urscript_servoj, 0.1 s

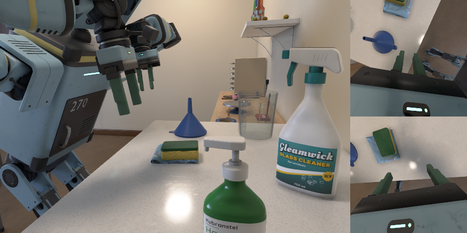R joints -6 116 51 121 110 -83 42, 430 -319 164, 17 3 -98, 13 -99 -1, 91. L joints 144 25 -88 126 -79 69 23, 359 -14 165, 20 -34 -92, -97 -19 -14, 24. Torso joints 398. Camera 647 -806 261, -23 94 -24, 97 23 -3
servoj([-0.1039, 2.0269, 0.8979, 2.1100, 1.9177, -1.4550, 0.7327]) # right
rq_move(43) # right
servoj([2.5087, 0.4332, -1.5338, 2.1917, -1.3769, 1.2119, 0.4083]) # left
rq_move(200) # left
set_torso([0.398])

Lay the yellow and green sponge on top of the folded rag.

halt
